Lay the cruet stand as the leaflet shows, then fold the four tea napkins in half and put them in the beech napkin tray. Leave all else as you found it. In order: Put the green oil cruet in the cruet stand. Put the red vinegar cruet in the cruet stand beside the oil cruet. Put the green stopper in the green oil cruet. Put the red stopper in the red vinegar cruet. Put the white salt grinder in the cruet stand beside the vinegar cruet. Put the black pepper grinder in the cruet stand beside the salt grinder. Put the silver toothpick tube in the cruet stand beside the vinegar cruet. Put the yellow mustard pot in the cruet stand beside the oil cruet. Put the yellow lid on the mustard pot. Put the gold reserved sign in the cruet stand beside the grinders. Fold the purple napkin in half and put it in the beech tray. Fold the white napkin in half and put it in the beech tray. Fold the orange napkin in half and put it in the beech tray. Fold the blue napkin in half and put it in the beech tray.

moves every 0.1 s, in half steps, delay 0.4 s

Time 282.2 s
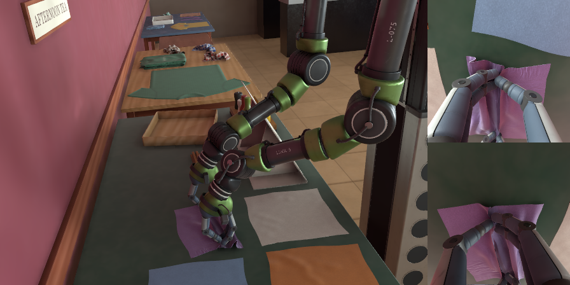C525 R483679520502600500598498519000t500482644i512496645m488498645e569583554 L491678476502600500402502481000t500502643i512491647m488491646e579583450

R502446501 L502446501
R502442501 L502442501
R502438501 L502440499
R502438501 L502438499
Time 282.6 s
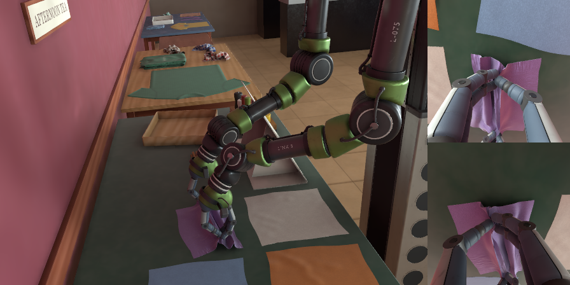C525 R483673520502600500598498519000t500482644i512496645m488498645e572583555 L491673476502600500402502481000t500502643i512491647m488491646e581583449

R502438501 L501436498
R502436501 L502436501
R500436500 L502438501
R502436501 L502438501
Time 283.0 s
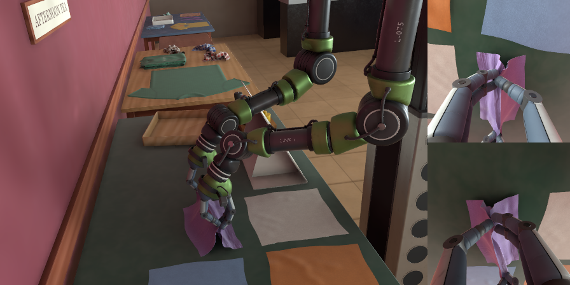C525 R483664520502600500598498519000t500482644i512496645m488498645e575583557 L492664476502600500402502481000t500502643i512491647m488491646e584583448

R502438499 L502438501
R502440499 L502438501
R502444499 L502442501
R502450501 L502450499
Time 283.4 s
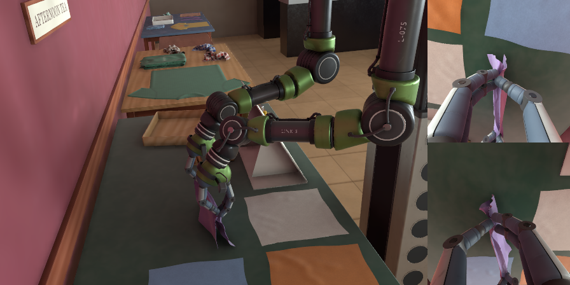C525 R483653520501600500598498519000t500482644i512496645m488498645e577583558 L491653476502600501402502481000t500502643i512491647m488491646e587583447

R502458501 L502458499
R502466501 L502468501
R500476500 L502476501
hold
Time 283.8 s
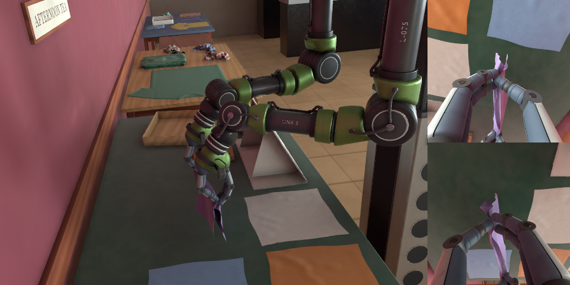C525 R483644520502600500598498519000t500482644i512496645m488498645e578583558 L491644476502600500402502481000t500502643i512491647m488491646e588583446

R500492500
hold
R502498501
hold
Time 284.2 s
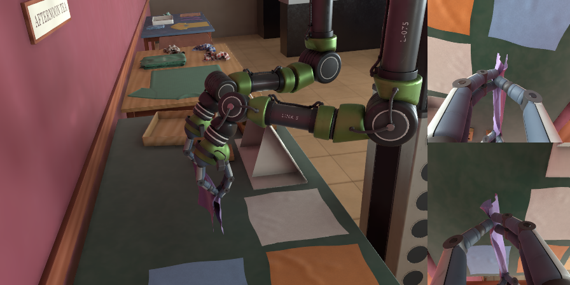C525 R483640520502600500598498519000t500482644i512496645m488498645e578583558 L492640476502600500402502481000t500502643i512491647m488491646e588583446

hold
hold
hold
hold
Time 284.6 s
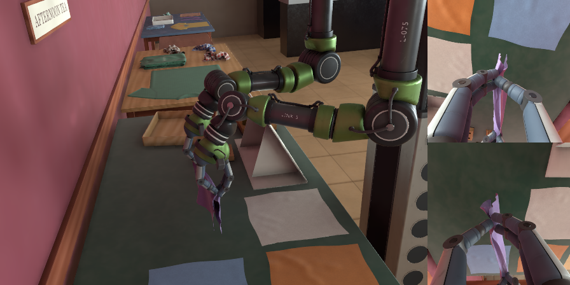C525 R483639520502600500598498519000t500482644i512496645m488498645e578583558 L491639476502600500402502481000t500502643i512491647m488491646e588583446

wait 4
B500498500
B501493500
L502498501 B501487500
B502480500
B502474500
B503467500
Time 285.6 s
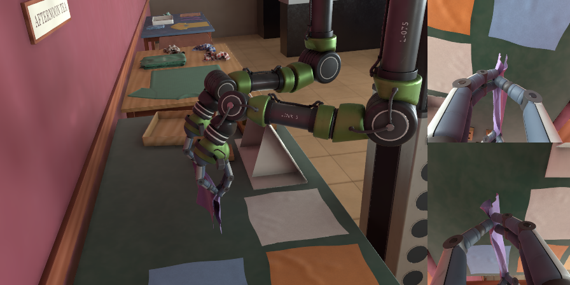C525 R483639520502600501598498519000t500482644i512496645m488498645e578583559 L491639477502600501402502481000t500502643i512491647m488491646e587583447

B503462500
B504456500
B504451500
B505446500
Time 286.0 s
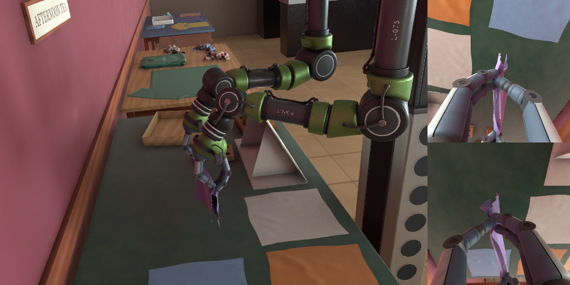C525 R481639528502600501598498519000t500482644i512496645m488498645e577583566 L490639485502600501402502481000t500502643i512491647m488491646e586583454

B505443500
B506439500
B506435499
B506432499
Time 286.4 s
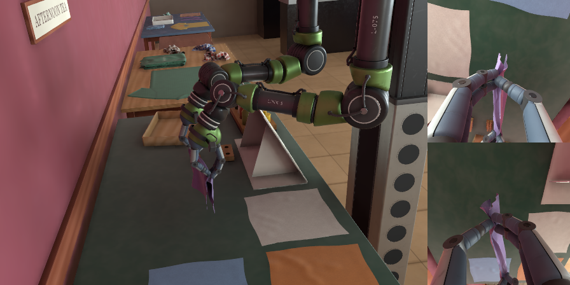C525 R477639549502600501598498519000t500482644i512496645m488498645e573583588 L486639506502600501402502481000t500502643i512491647m488491646e582583477

B506430500
B506428500
B506427500
B506426500
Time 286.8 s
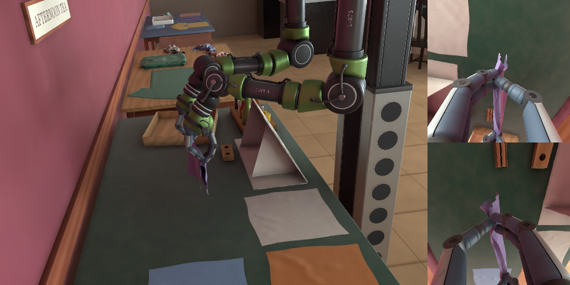C525 R472639576502600500598498519000t500482644i512496645m488498645e568583614 L481639532502600501402502481000t500502643i512491647m488491646e577583502

B507427500
B507427500
B506429500
B506431500
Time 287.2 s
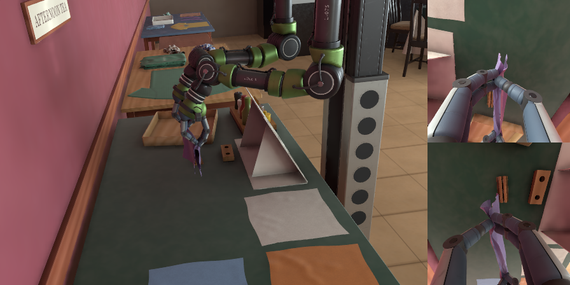C525 R467639605502600500598498519000t500482644i512496645m488498645e562583644 L475639562502600500402502481000t500502643i512491647m488491646e571583532

B506433499
B506436499
B505439500
B505444500
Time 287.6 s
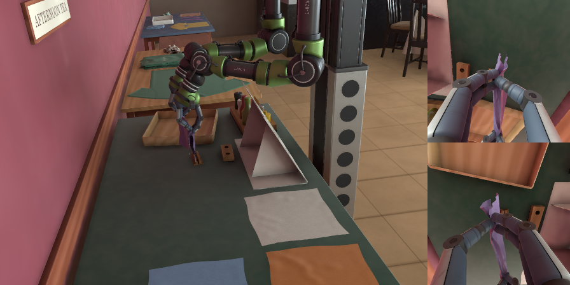C525 R461639634502600500598498519000t500482644i512496645m488498645e557583672 L470639591502600500402502481000t500502643i512491647m488491646e566583561

B505448500
B504453500
B504458500
B503464500
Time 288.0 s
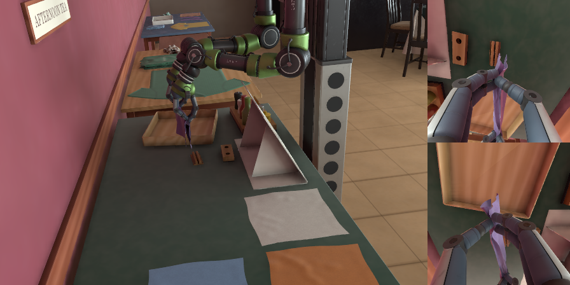C525 R457639657502600500598498519000t500482644i512496645m488498645e553583692 L466639613502600500402502481000t500502643i512491647m488491646e562583580

B503470500
B502476500
B502483500
B501489500
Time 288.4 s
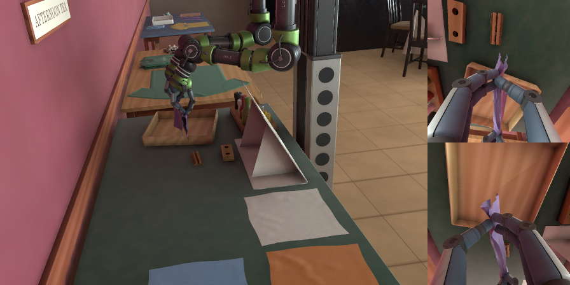C525 R454639675502600500598498519000t500482644i512496645m488498645e549583711 L462639632502600500402502481000t500502643i512491647m488491646e559583599

hold
hold
hold
R510498503500504500500 L505498504500504500500
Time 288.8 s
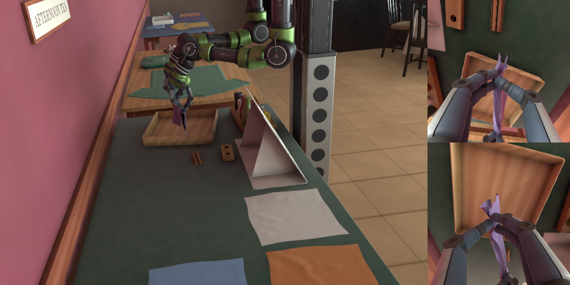C525 R452639684502600500598498519000t500482644i512496645m488498645e547583722 L460639641502600500402502481000t500502643i512491647m488491646e557583610

R519498512500506500500 L509498511500506500500
R531500524500512500500 L513498520500512500500
R541500531500514500500 L518500524500514500500
R549500533500518500500 L521500527500518500500
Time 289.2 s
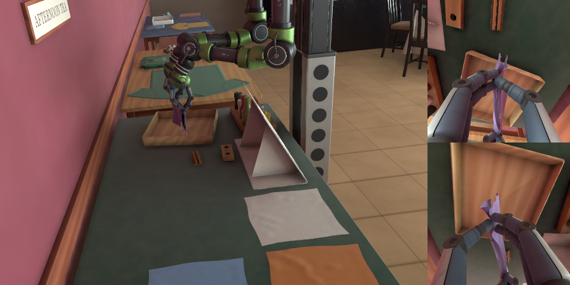C525 R452639684502600500598498519000t500482644i512496645m488498645e547583723 L460639641502600500402502481000t500502643i512491647m488491646e556583611

R551500532500518500500 L523500528500518500500
R552500530500518500500 L521500527500518500500
R550502529500518500500 L519500527500518500500
R548502529500518500500 L519502528500518500500
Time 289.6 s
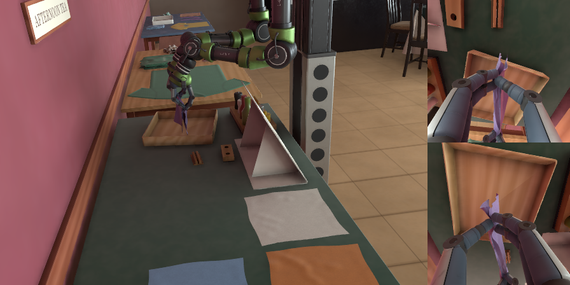C525 R457639688502600500599498512000t500482644i512496645m488498645e553582725 L462639644502600500401502488000t500502643i512491647m488491646e557583610

R546502528502518501500 L519502528500518500500
R550506529502520501500 L521506529502520501500
R552510530502520501500 L523510530502520501500
R552516530500520500500 L523516530502520501500
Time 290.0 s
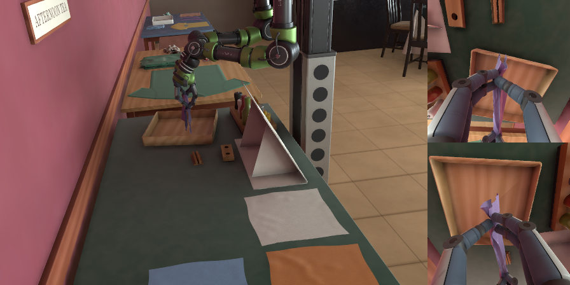C525 R465639693502600500600498502000t500482644i512496645m488498645e561581729 L465639649502600500400502499000t500501643i512491647m488491646e559583609

R550522527500520500500 L521522527500520500500
R540526520500516500500 L517528522500516500500
R527530514 L510532515
R512536508 L504536507
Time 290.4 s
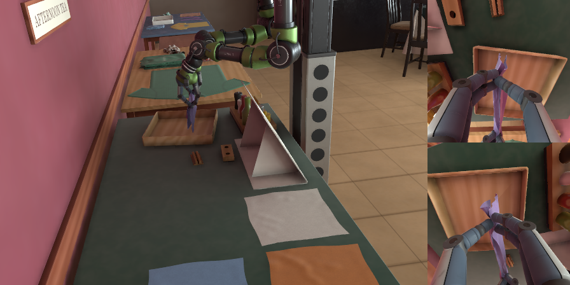C525 R473641698501600500600499491000t500482644i512496645m488498645e568579732 L468641653502600500400502509000t500501643i512491647m488491646e560583609

R503542505500502500500 L499540504500502500500
R495544503 L494542500
R489542501 L489542501
R481538501 L481538501
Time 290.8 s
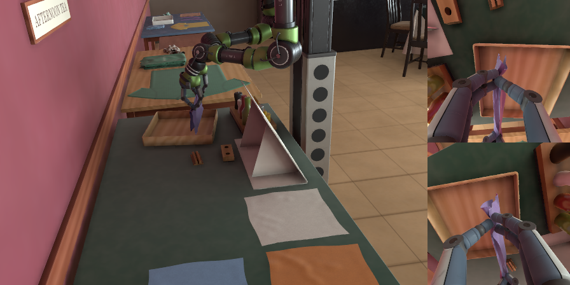C525 R478646701501600500599499484000t500482644i512496644m488498645e572578734 L470646656502600500401502516000t500501643i512491646m488491646e560583608

R474532503 L474534503
R468526503 L468526503
R463520504 L464520502
R462516503 L460514503
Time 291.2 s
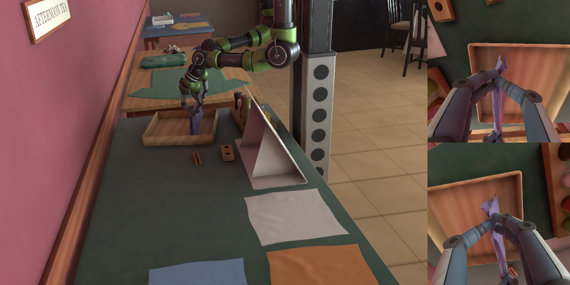C525 R476652701502600500599498484000t500482644i512496644m488498645e570579733 L469652657502600499401502517000t500501643i512491646m488491646e558583610

R459514505 L460514503
R459514505 L459514505
R459514505 L460514503
R461516505 L460514503
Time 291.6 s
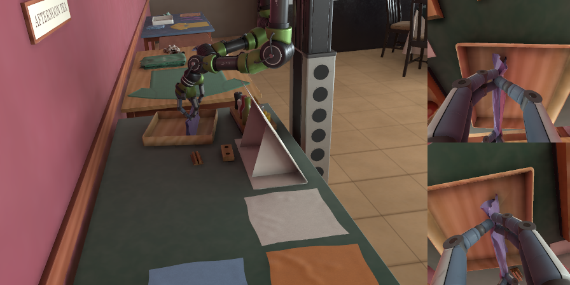C525 R471656701502600500599498484000t500482644i512496644m488498645e566580730 L464656657502600500401502517000t500501643i512491646m488491646e554583612

R462514503 L462516503
R468514503 L468514503
R474512503 L475512501
L485506500
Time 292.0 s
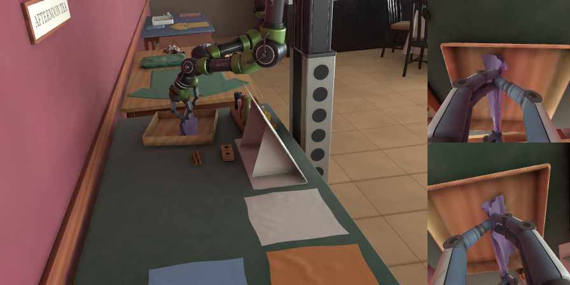C525 R464659702502600500599498484000t500482644i512496644m488498645e561581727 L457659658502600500401502517000t500501643i512491646m488491646e548583615

hold
hold
hold
hold
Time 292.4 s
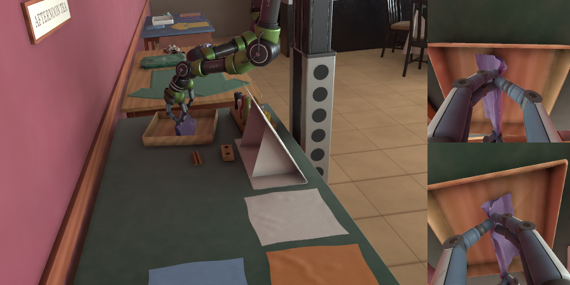C525 R459661702502600500599498484000t500482644i512496644m488498645e555582725 L451661658502600500401502517000t500501643i512491646m488491646e542582618

hold
R496502501 L496502501
R489506501 L489506501
R482510505 L482512503
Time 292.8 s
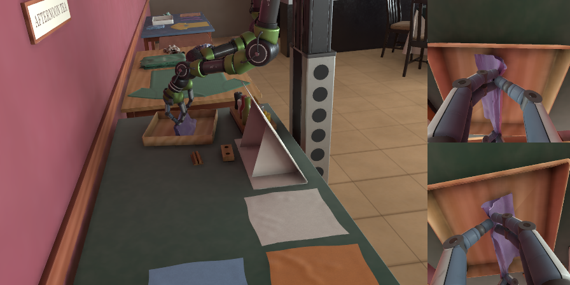C525 R459661703501600500599498484000t500482644i512496644m488498645e555582725 L451661658502600500401502517000t500501643i512491646m488491646e541582618

R476514505 L476516503
R471518506 L471518506
R469520506 L469518506
R470520504 L470520504
R470520504 L470520504
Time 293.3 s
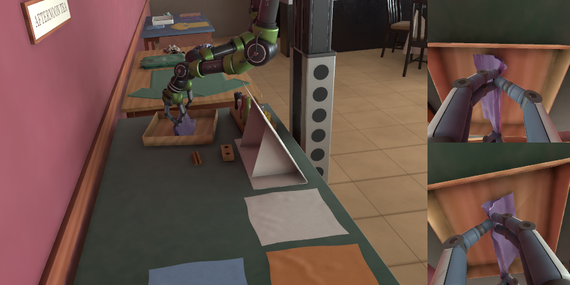C525 R457663703502600500599498484000t500482644i512496644m488498645e552582724 L449663659502600500401502517000t500501643i512491646m488491646e539581619

R472522502 L470522502
R470524502 L470522502
R472524502i500492496 L470522502
R470524502 L472524502
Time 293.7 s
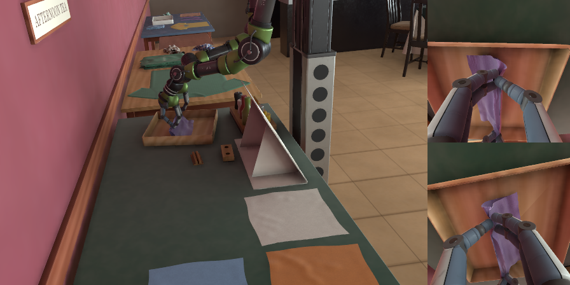C525 R452666704502600500599498484000t500482644i512496644m488498645e547583722 L444666660502600499401502517000t500501643i512491646m488491646e532580622

R472524502 L472524502
R472524502 L472524502
R472524502 L475526501
R474524503 L475524501
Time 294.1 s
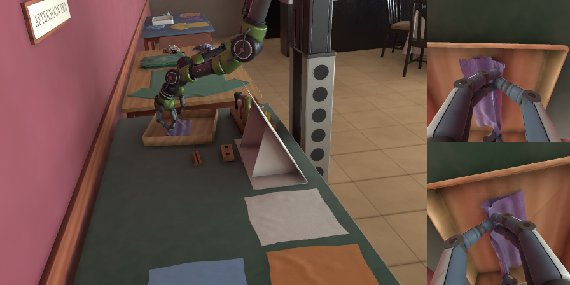C525 R447669704502600500599498484000t500482644i512496644m488498645e542583721 L439669660502600500401502517000t500499642i512494645m488494645e527578624

R479522502 L479522502
R485518502 L483516501
L491510502
hold
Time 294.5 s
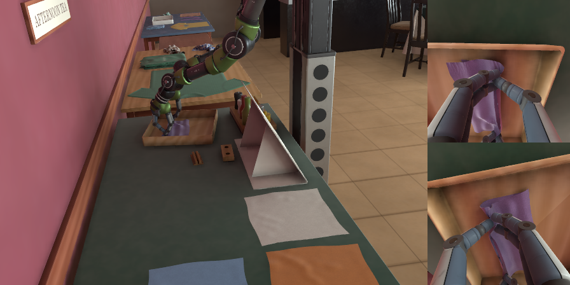C525 R442674704502600500599498484000t500482644i512496645m488498645e536582719 L435673660502600499401502517000t500499642i512494645m488494645e520575627

R500502500
hold
hold
hold
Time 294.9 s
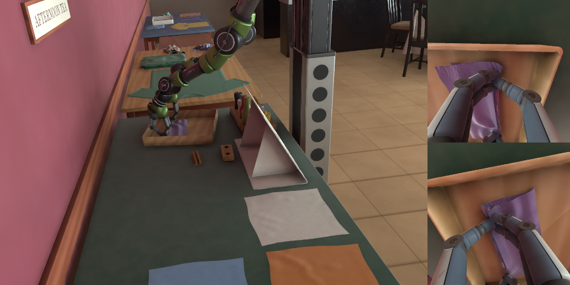C525 R439677705502600500599498484000t500483644i512496645m488498645e531582718 L431677661502600499401502517000t500499642i512494645m488494645e512571630

Rt500510497i500495497m500494497 Lt500494497i500507497m500506497
Rt500504499i500507500m500505500 Lt500505500i500498499m500498499
Rt500498501i500520502m500518502 Lt500518503i500488501m500489501
Rt500495502i500520502m500521502 Lt500520503i500485501m500486502
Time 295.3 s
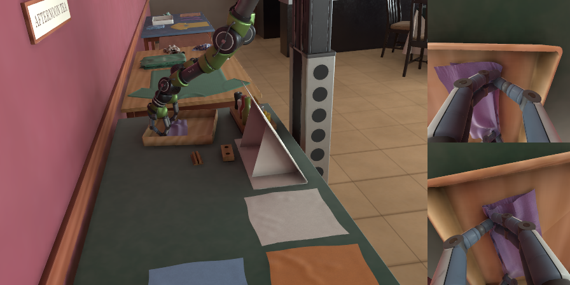C525 R439677705502600500599498484000t500483644i512496645m488498645e531582718 L431677661502600500401502517000t500499642i512494645m488494645e512571630

Rt500493502i500519502m500519501 Lt500518503
R502498499t500496501m500510500 Lt500509501
Rm500504500
Ri500502500
hold
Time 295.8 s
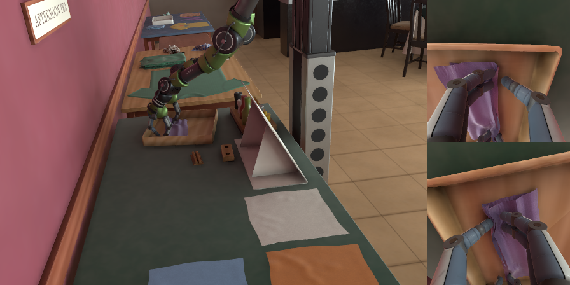C525 R439677705502600500599498484020t500479645i512515646m488517646e531582718 L431677661502600500401502517019t500518645i512481646m488482646e512571630

hold
R500492500 L501494498
R498486499 L498486499
R496476499 L496476499
R496468499 L496466501
R498458499 L498456499
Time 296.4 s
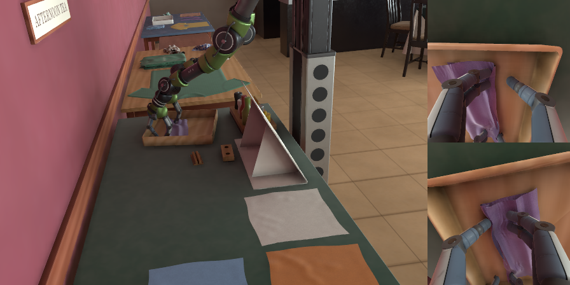C525 R439677705502600500599498484026t500478645i512521647m488521646e531582718 L431677661502600500401502517026t500522645i512479646m488480647e512571630

R500450500 L500448500
R505448497 L506448495
R508448494500496500500 L510448495500496500500
R512452487500492500500 L518452489500492500500
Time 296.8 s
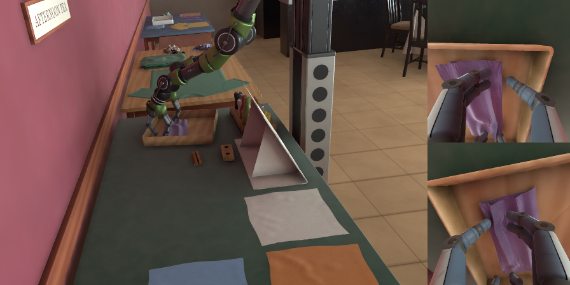C525 R438674705501600500599499484026t500478645i512521647m488521646e532582719 L430674661502600500401502517026t500522645i512479646m488479647e514572629

R518456482501488498500t500498500i500503500m500502500 L526456483500488500500t500503500i500498500m500497500
R524460474501484498500 L536460475500484500500
R531462467500482500500t500496500i500504500m500504500 L546464470500482500500t500504500i500496500m500496500
R539466461500480500500i500503500m500504500 L554466464500480500500t500503500m500497500
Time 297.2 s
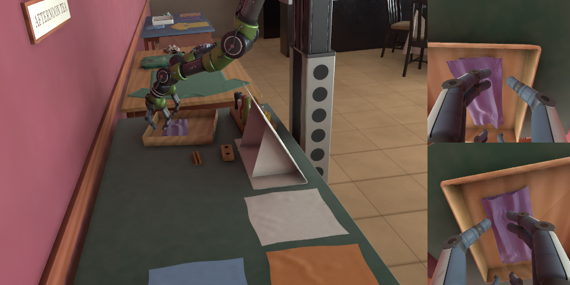C525 R438666704501600500599499484026t500478645i512521647m488521646e535582719 L431666660502600500401502516026t500522645i512479646m488479647e520575627

R542468456500480500500t500496500i500503500m500504500 L562468460500482500500t500504500i500496500m500496500
R548472452498482499500t500496500i500504500m500504500 L567472455500482500500i500496500m500496500
R549474448498484499500t500496500i500504500m500504500 L572474453500484500500t500504500i500496500m500496500
R551476446500486500500t500496500i500504500m500504500 L575478449500484500500t500504500i500496500m500496500
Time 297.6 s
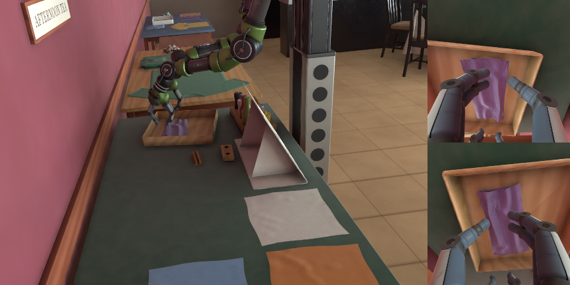C525 R442659701502600500600498493032t500475645i512524647m488524646e539583720 L436659657502600500400502507032t500525645i512476646m488476647e528578623

R552478444500486500500t500496500i500504500m500504500 L577480450500486500500t500504500i500496500m500496500
R554482443t500496500i500504500m500504500 L580482448500490500500t500504500i500496500m500496500
R554484443499492498500t500496500i500504500m500504500 L580486448499492498500t500503500i500496500m500496500
R549488448t500496500i500504500m500504500 L574488453t500504500i500496500m500496500
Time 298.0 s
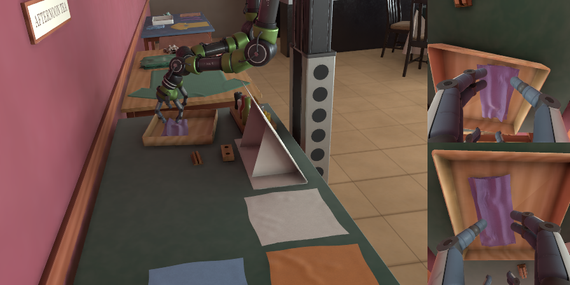C525 R449655693502600500600498503041t500470645i512528647m488528647e545583722 L447655650501600500400501498041t500530646i512472646m488472647e540581618

R545490455 L564490459
R530492469500498500500m500502500 L544492471500498500500
R517496484
Ri500501500 Lm500499500
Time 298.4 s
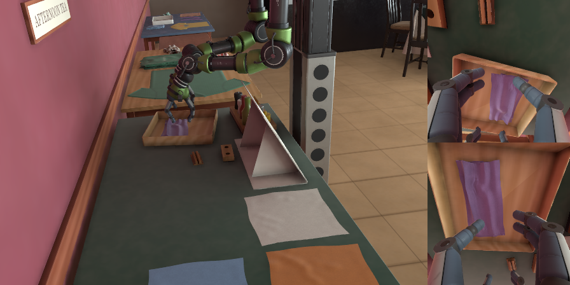C525 R457652684502600500600498508050t500466645i512533647m488533647e550583724 L459652642501600501400502492049t500534646i512467646m488467647e554583612

hold
L502500501
hold
hold
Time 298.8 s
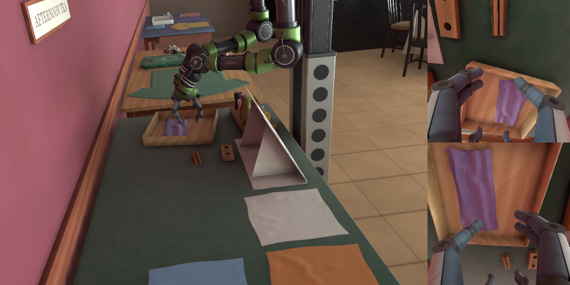C525 R462651679502600501600498510054t500464645i512535647m488535647e551582725 L466651637502600501400502491054t500536645i512465646m488465647e562582608

hold
L504500501
hold
hold
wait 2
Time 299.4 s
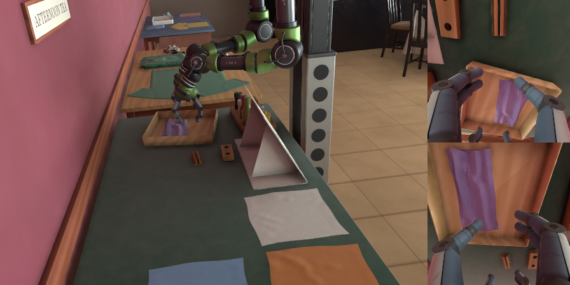C525 R462651679502600500600498510054t500464645i512535647m488535647e551582726 L466651637502600500400502490054t500536645i512465646m488465647e562582608

R498504491500502500500 L503498482500498500500
R495510482499504498500 L507498462500494500500
R491520468499508496500 L508500446500492500500
R485526458500512494500 L508500444500492500500
R483530453500514494500 L506500445500492500500
R481532451500516492500 L506498450498492499500
